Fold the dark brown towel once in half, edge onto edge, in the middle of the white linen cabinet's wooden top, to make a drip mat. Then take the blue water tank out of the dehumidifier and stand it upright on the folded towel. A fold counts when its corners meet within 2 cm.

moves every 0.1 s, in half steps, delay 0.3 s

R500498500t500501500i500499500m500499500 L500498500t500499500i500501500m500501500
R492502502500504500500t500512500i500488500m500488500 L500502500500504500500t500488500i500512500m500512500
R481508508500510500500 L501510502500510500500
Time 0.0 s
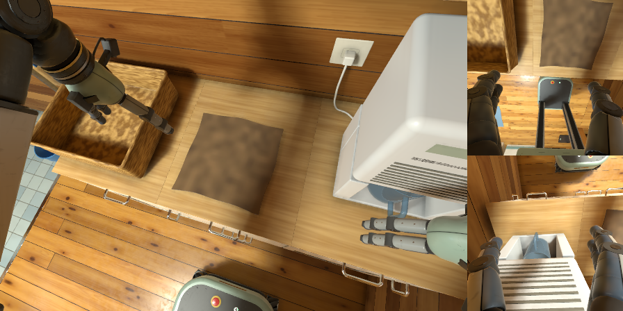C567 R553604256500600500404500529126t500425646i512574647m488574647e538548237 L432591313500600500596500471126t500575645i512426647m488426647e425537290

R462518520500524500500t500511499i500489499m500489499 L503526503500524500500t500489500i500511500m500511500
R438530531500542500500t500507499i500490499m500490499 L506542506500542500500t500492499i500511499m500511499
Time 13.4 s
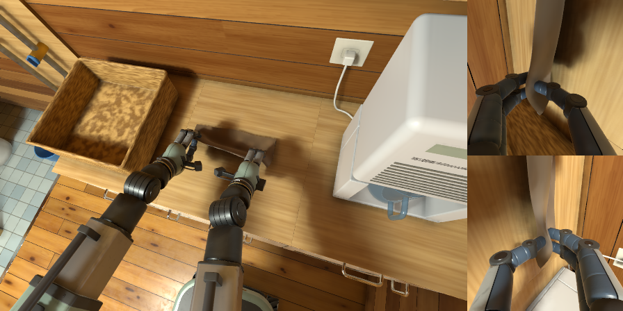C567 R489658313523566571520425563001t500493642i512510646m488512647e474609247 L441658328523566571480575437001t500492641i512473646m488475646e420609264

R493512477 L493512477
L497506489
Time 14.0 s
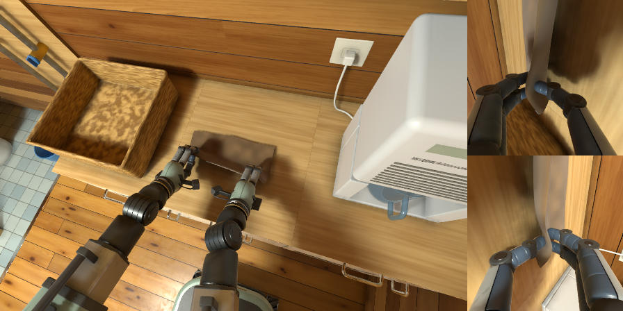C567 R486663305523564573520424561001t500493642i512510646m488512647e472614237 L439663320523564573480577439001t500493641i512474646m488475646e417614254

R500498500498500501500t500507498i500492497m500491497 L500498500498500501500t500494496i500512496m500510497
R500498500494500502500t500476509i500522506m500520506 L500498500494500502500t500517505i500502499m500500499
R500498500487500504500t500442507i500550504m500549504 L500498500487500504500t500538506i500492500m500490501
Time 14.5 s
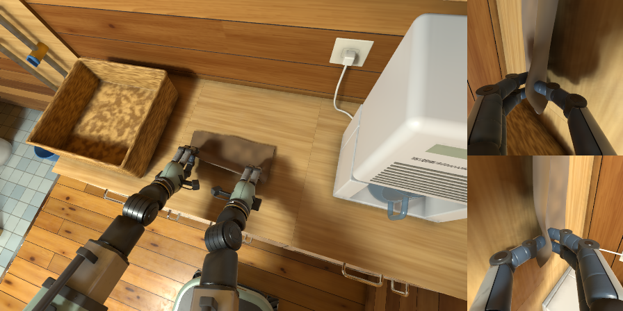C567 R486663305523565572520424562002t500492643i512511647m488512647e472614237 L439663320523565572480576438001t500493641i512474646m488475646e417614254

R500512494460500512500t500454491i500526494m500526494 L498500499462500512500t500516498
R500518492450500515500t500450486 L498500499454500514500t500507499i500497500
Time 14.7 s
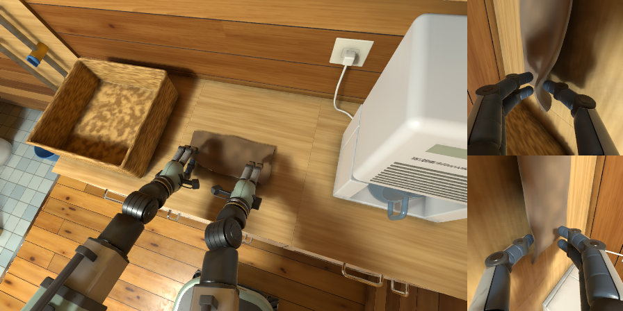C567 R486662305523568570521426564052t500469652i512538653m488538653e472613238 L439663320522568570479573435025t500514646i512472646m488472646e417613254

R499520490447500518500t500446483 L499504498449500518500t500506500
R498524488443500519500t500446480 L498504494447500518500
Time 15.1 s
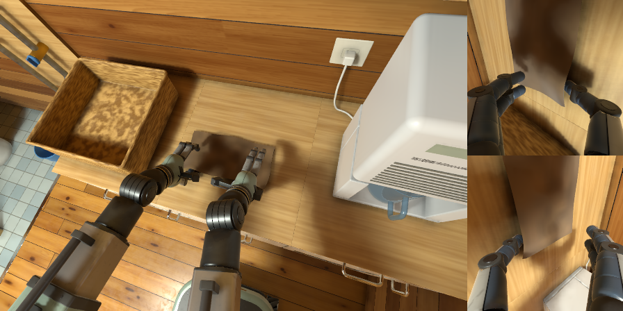C567 R486661304518582554525443578100t500455651i512571648m488572648e474606246 L438664319517583553475556421057t500536645i512462647m488462646e419607262

R498522465452500515500t500481490 L481502472450500515500t500501500
R496504453466500510500t500495497 L475500459462500512500t500499500
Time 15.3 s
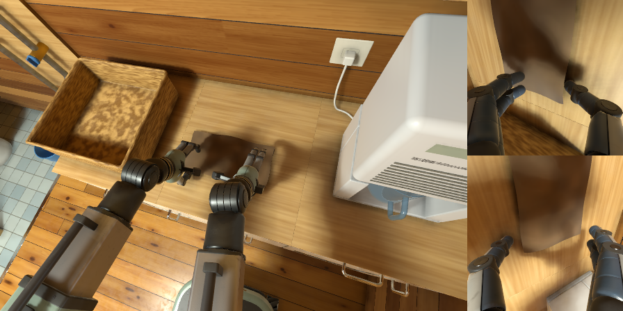C567 R486662303513591540528458586123t500433646i512573647m488574647e476601253 L438664318513591540473542414060t500539645i512462646m488462646e422604269

R495498443477500507500t500514510 L470500451475500508500t500498500
R497498436485500505500t500520513 L469500445483500505500
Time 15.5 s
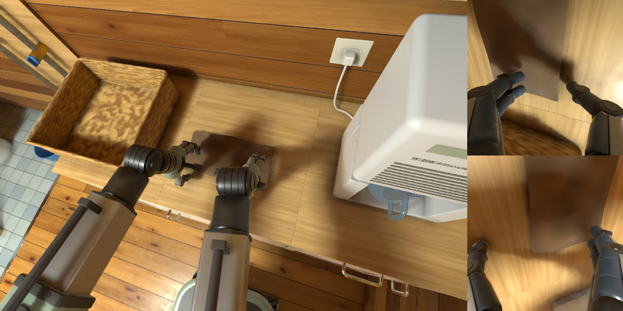C567 R486665301508597525529474592126t500406633i512573647m488574647e479601260 L437665316508596526471527408062t500541645i512462646m488462646e424602275

R497496436489500503500t500519512 L469498447489500503500
R502484451493504504500 L476490461492500502500
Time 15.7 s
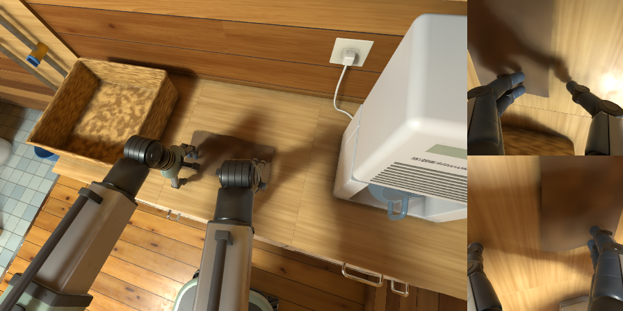C567 R485666296505599515530484594126t500404632i512573647m488574647e480600263 L434665313505599515470516406061t500541645i512462646m488462646e424600280

R511464467497508503500 L485476479
R536434474501516502500 L493448492
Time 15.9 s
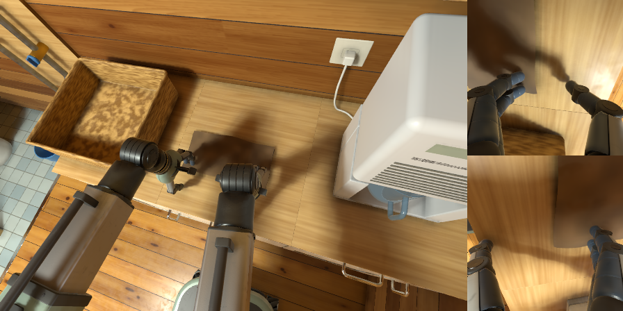C567 R485666291504599511530488595126t500417642i512573647m488574647e480600261 L432666308504599511470512405060t500540645i512462646m488462646e422600278

R565412472505526503500 L496424495
R593412468513544509500 L494408495
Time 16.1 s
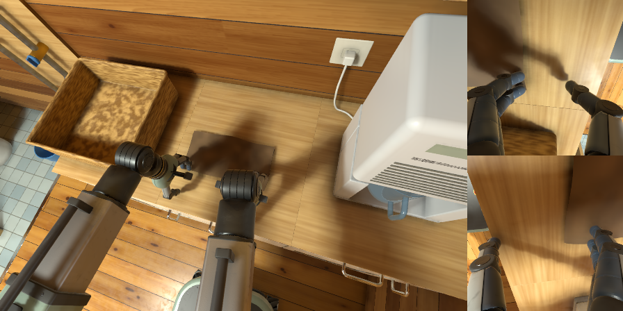C567 R485664287503600509531490595126t500424645i512573647m488574647e481599257 L430665305503600509470510405060t500540645i512462646m488462646e421599276

R612428464521560513500 L491402497
R628450461526566515500 L487400498
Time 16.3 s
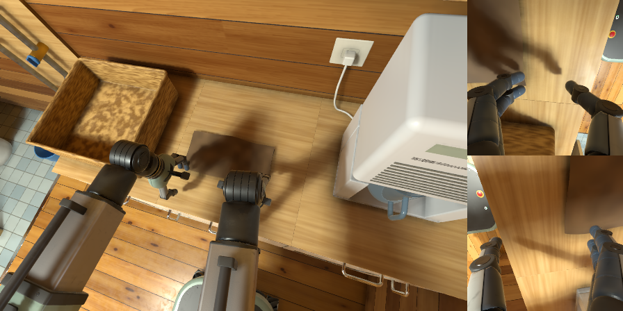C567 R488659285503600509535490593126t500425646i512573647m488574647e482596255 L429661304503600509470510405060t500539645i512462646m488462646e420597275

R640468459528566517500 L484400501
R644480458531564518500 L478402503
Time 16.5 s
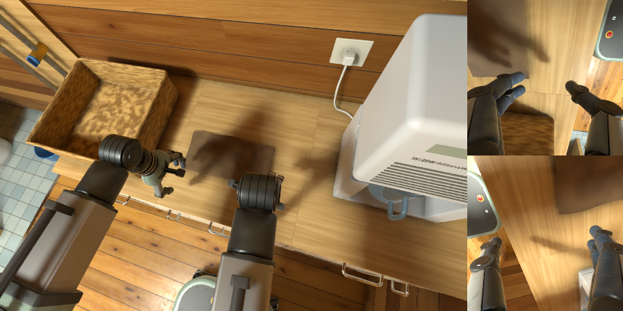C567 R496651282501599513547488587126t500425646i512573647m488574647e488589251 L429653304503600509470510405060t500539645i512462646m488462646e420591274

R639488456537560520500 L475406506498498501500
R625494456547556523500 L471418507
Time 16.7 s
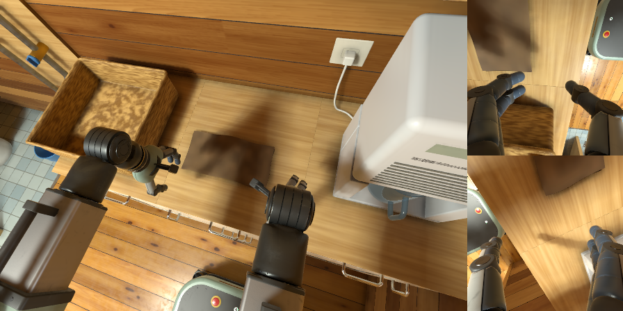C567 R507648279500598520564484575126t500425646i512573647m488574647e497586245 L428645304503600509470510405060t500539645i512462646m488462646e419584274

R612500455558552526500 L471432509
R603504454565550528500 L477452507500498500500
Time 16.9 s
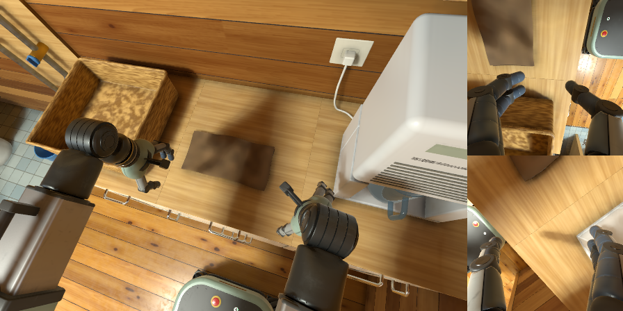C567 R519646276499596529577482561126t500425646i512573647m488574647e507585238 L426636304503600509470510405060t500539645i512462646m488462646e417577274

R599504453569548529500 L483470505
R593506457569548529500 L490484503
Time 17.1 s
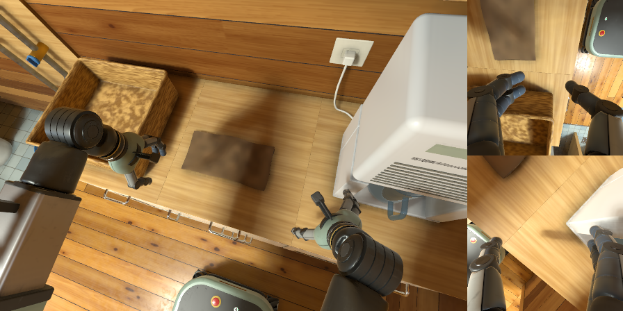C567 R529646273498591542587481545126t500425646i512573647m488574647e515587229 L423630304503600508471509405060t500539645i512462646m488462646e416571275

R585508462569548529500
R579508470569550527500
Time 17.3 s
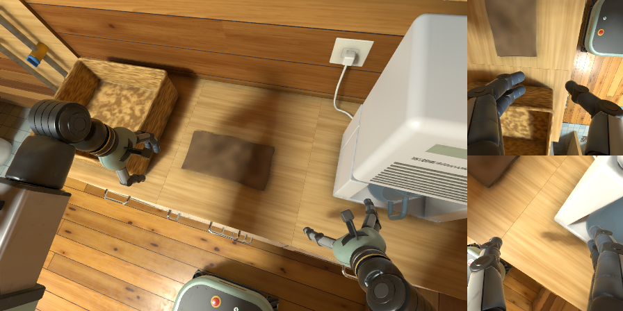C567 R537646270497581559594482529126t500425646i512573647m488574647e522591218 L421626305503600508471509405060t500539645i512462646m488462646e414568275

R577508477566550524500
R579510486552546513500
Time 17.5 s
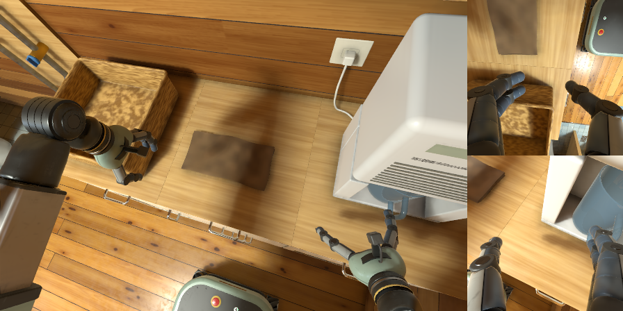C567 R545646267500568574598486513126t500425646i512573647m488574647e527597207 L421625305503600509471509405060t500539645i512462646m488462646e413566276

R581510498537540505500
R566508509525530499500
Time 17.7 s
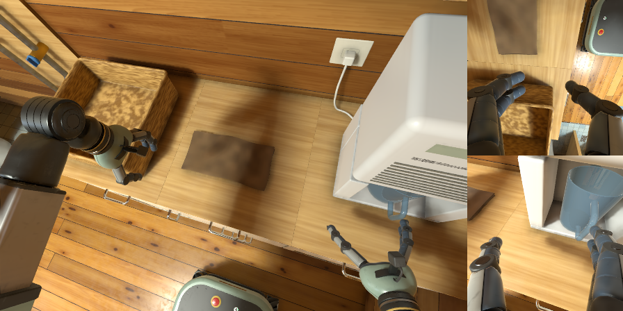C567 R551647265506552585600493497126t500425646i512573647m488574647e529604199 L421625305503600509471509405060t500539645i512462646m488462646e413566276

R546506513516522497500
R524502509510514497500
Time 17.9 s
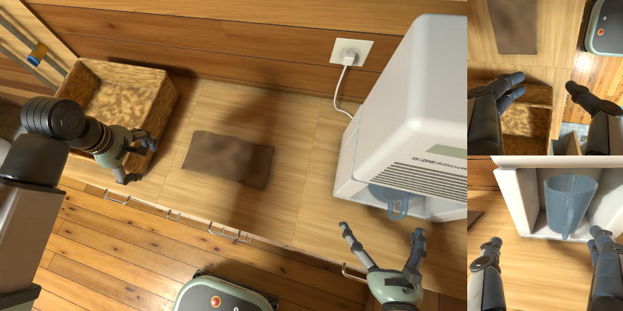C567 R558647264515540591599499484126t500425646i512573647m488574647e530611195 L421625305503600509471509405060t500539645i512462646m488462646e413566276

R510500505
hold
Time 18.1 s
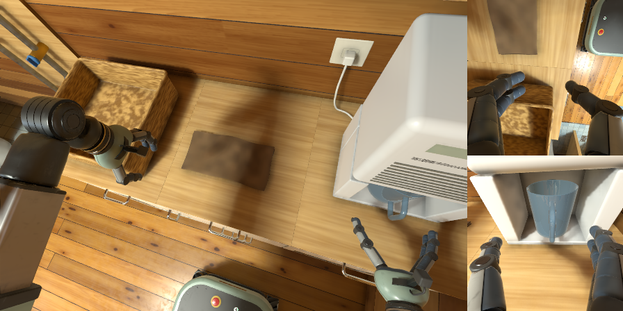C567 R564648265523533591597500475126t500425646i512573647m488574647e532616195 L421625305503600509471509405060t500539645i512462646m488462646e413566276

hold
hold
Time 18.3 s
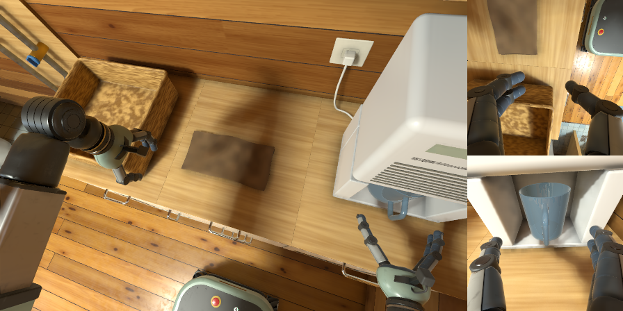C567 R566648265527531591596500472126t500425646i512573647m488574647e532618196 L421625305503600509471509405060t500539645i512462646m488462646e413566276

hold
hold
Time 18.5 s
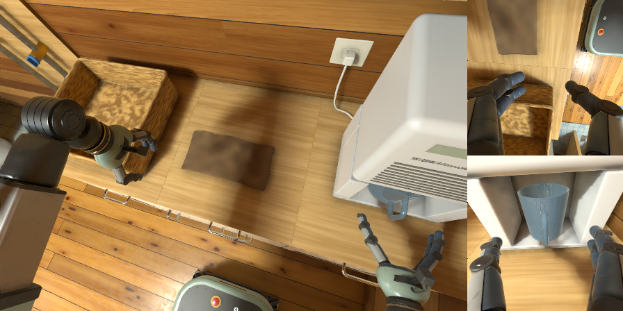C567 R566648265528530591596500471126t500425646i512573647m488574647e532618196 L421625305503600509471509405060t500539645i512462646m488462646e413566276

hold
R498500501 L499500502
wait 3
R503498511t500505500i500495500m500495500
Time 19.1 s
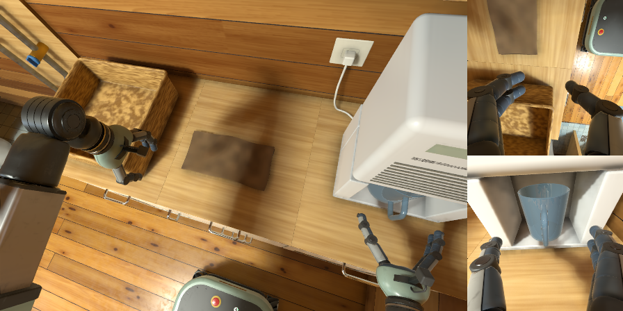C567 R566648266528530591596500471126t500425646i512573647m488574647e532618196 L421625305503600509471509405060t500539645i512462646m488462646e413566276

R508496525
R515496548498500501500
R522498564t500503499i500496499m500497499
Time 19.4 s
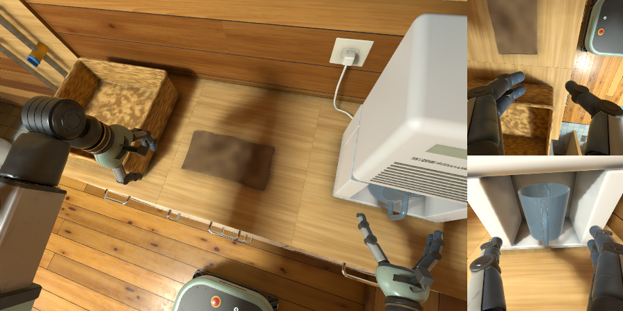C567 R566648266528530591596500471126t500425646i512573647m488574647e532618196 L421625306503600509471509405060t500539645i512462646m488462646e413566276

R526498578t500503500i500496500m500497500
R527498582t500504500i500496500m500496500
